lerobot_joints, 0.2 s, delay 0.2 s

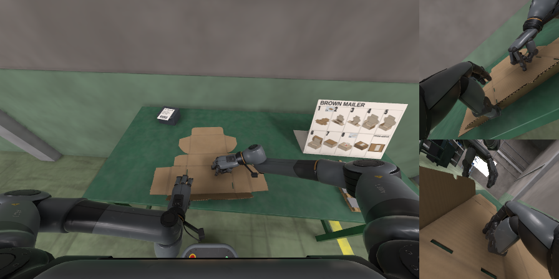R joints 49 50 -92 79 -14 39 57, 470 -37 15, -2 41 -91, -5 91 41, 0, tips 23 44 81, 23 47 124, 6 44 75, -13 40 67. L joints 33 57 -89 142 147 91 -82, 354 90 76, 48 -2 -87, -87 3 -48, 70, tips 18 -3 123, 27 -90 125, 6 -90 124, -17 -91 121. Torso joints 765. Base. Head 0 49. Camera 127 0 667, 66 0 -75, 0 -100 0
{"right_j1.pos": 48.6, "right_j2.pos": 50.3, "right_j3.pos": -91.8, "right_j4.pos": 79.1, "right_j5.pos": -14.3, "right_j6.pos": 39.3, "right_j7.pos": 57.1, "right_grip.pos": 0, "right_thumb_x.pos": 23.3, "right_thumb_y.pos": 43.5, "right_thumb_z.pos": 80.6, "right_index_x.pos": 23.5, "right_index_y.pos": 47.1, "right_index_z.pos": 123.8, "right_middle_x.pos": 5.6, "right_middle_y.pos": 44.2, "right_middle_z.pos": 75.2, "right_ring_x.pos": -13.1, "right_ring_y.pos": 40.2, "right_ring_z.pos": 67.0, "left_j1.pos": 32.8, "left_j2.pos": 57.5, "left_j3.pos": -88.7, "left_j4.pos": 141.8, "left_j5.pos": 146.9, "left_j6.pos": 90.5, "left_j7.pos": -82.1, "left_grip.pos": 73, "left_thumb_x.pos": 17.7, "left_thumb_y.pos": -3.4, "left_thumb_z.pos": 123.5, "left_index_x.pos": 27.5, "left_index_y.pos": -89.5, "left_index_z.pos": 124.9, "left_middle_x.pos": 5.6, "left_middle_y.pos": -90.3, "left_middle_z.pos": 124.5, "left_ring_x.pos": -16.5, "left_ring_y.pos": -90.7, "left_ring_z.pos": 120.7, "t1.pos": 764.6, "forward.pos": 0.0, "left.pos": 0.0, "turn_left.pos": 0.0, "pan.pos": -0.1, "tilt.pos": 48.8}

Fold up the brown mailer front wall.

{"right_j1.pos": 48.2, "right_j2.pos": 49.5, "right_j3.pos": -92.1, "right_j4.pos": 77.8, "right_j5.pos": -14.3, "right_j6.pos": 39.4, "right_j7.pos": 56.5, "right_grip.pos": 0, "right_thumb_x.pos": 23.4, "right_thumb_y.pos": 44.2, "right_thumb_z.pos": 80.7, "right_index_x.pos": 23.5, "right_index_y.pos": 43.1, "right_index_z.pos": 122.3, "right_middle_x.pos": 5.6, "right_middle_y.pos": 44.2, "right_middle_z.pos": 75.1, "right_ring_x.pos": -12.9, "right_ring_y.pos": 40.1, "right_ring_z.pos": 67.2, "left_j1.pos": 33.9, "left_j2.pos": 57.7, "left_j3.pos": -87.1, "left_j4.pos": 141.5, "left_j5.pos": 149.8, "left_j6.pos": 89.2, "left_j7.pos": -82.6, "left_grip.pos": 58, "left_thumb_x.pos": 17.5, "left_thumb_y.pos": -8.3, "left_thumb_z.pos": 123.8, "left_index_x.pos": 27.7, "left_index_y.pos": -89.7, "left_index_z.pos": 124.9, "left_middle_x.pos": 5.6, "left_middle_y.pos": -90.5, "left_middle_z.pos": 124.4, "left_ring_x.pos": -16.0, "left_ring_y.pos": -90.6, "left_ring_z.pos": 120.7, "t1.pos": 764.2, "forward.pos": -0.1, "left.pos": 0.0, "turn_left.pos": 0.0, "pan.pos": -0.3, "tilt.pos": 48.9}
